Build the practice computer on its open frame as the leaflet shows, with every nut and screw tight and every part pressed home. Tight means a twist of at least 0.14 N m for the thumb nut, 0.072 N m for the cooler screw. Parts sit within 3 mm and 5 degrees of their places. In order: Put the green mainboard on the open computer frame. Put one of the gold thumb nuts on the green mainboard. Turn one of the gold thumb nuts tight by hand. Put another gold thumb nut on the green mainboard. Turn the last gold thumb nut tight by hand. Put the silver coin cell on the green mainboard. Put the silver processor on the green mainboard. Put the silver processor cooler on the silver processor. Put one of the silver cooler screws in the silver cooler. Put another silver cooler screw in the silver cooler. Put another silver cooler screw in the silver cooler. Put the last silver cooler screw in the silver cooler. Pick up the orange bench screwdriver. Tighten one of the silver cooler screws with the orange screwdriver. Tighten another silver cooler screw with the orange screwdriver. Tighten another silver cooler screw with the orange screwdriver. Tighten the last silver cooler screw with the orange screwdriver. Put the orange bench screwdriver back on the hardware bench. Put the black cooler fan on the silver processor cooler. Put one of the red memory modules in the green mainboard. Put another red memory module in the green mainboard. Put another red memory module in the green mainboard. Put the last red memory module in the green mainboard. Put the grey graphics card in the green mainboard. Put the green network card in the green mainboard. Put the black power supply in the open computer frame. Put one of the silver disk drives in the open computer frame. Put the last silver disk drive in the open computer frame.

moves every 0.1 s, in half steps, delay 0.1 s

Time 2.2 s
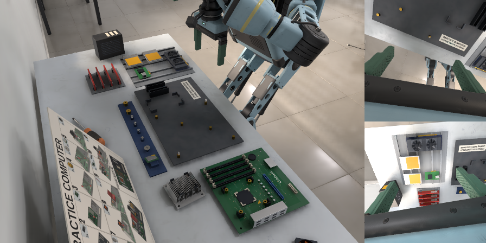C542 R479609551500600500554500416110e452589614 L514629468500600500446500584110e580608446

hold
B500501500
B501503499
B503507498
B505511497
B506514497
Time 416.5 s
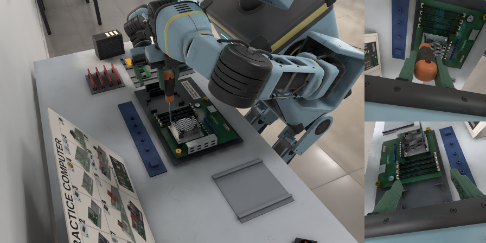C542 R469655472533557425408500460090e472637586 L483635436501600499585500552032e520581369

L500500500500410500500
L502500499501410502500
L500500500500412500500e513476506
L498498501500412500500
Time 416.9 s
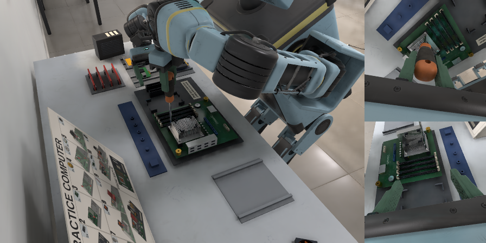C542 R469655472533557425408500460090e472637586 L482635436501600500525500597032e523576370

L498498501500410500500
L502498499501410502500
L503500498501412502500e504492500
L500498500500412500500
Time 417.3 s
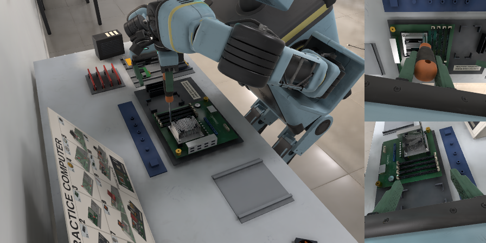C542 R469655472533557425408500460090e472637586 L483635436500600500466500594032e525573371

L500500500500410500500e498500501
L500500500500410500500
L500500500500410500500e501496502
L498498501500430500500
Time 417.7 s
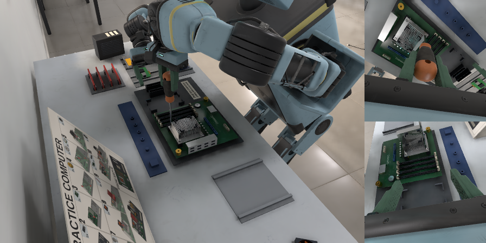C542 R469655472533557425408500460090e472637586 L482635435500600501415500552032e525572371

L500500500500468500500
hold
hold
L500498500500500500500
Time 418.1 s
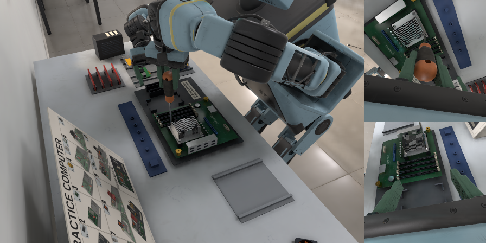C542 R469655472533557425408500460090e472637586 L482635435500600500405500531032e525571372

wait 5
L498500501
hold
hold
hold
L500500500
hold
hold
hold
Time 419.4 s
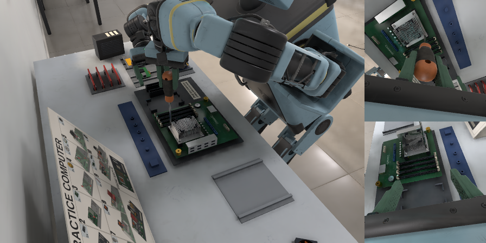C542 R469655472533557425408500460090e472637586 L482635436500600500405500531032e525571372

L500502500
hold
L500504500
L500506500
L500506500
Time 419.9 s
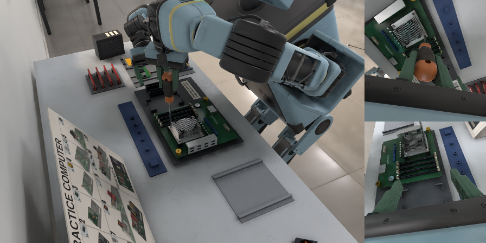C542 R469655472533557425408500460090e472637586 L482636436500600500405500531032e525572372

L500504500
L500504500
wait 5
L500506500
hold
L500508500
hold
L500508500500512500500
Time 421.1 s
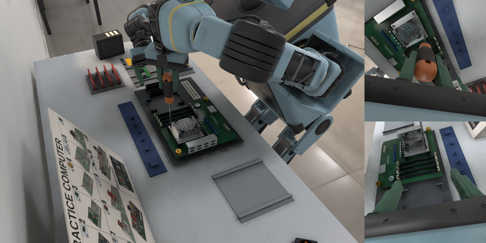C542 R469655472533557425408500460090e472637586 L482636436500600500405500531032e524572372

L500506500500536500500
L500506500500552500500
L500506500500558500500
L500506500500558500500
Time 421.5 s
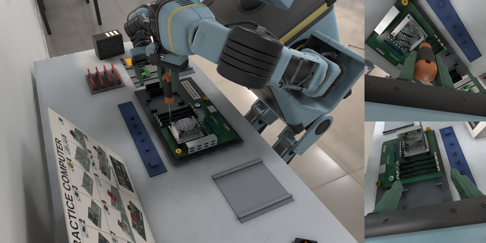C542 R469655472533557425408500460090e472637586 L482636436500600500421500561032e523575371

L499508498502556499500
L499508498502558499500
L500508500500558500500
L502508499500558500500
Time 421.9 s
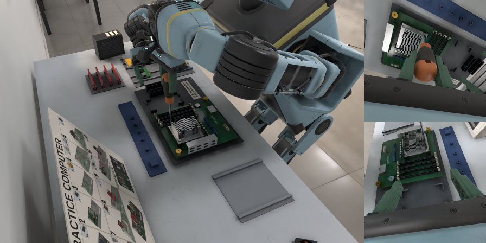C542 R469655472533557425408500460090e472637586 L482636436500600500453500588032e521579369

L502506499500558500500
L502508499500558500500
L496508498501558497500
L496508498501556497500
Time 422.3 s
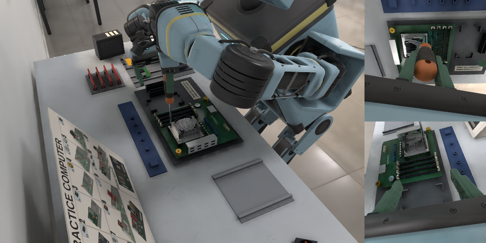C542 R470655472533557425408500460090e472637586 L482636436500600500495500600032e520583368

L502508499500558500500
L500508500500558500500
L498506501499558498500
L498508501499558498500
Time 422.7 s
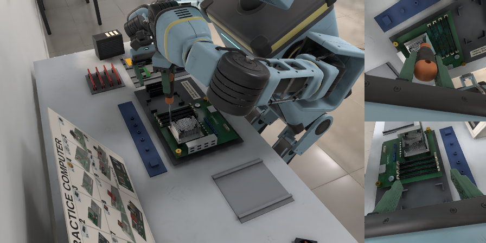C542 R470655472533557425408500460090e472637586 L482636436501600499538500593032e518587368

L502508499500558500500
L501508497502558499500
L500508496502558499500
L502506499500556500500
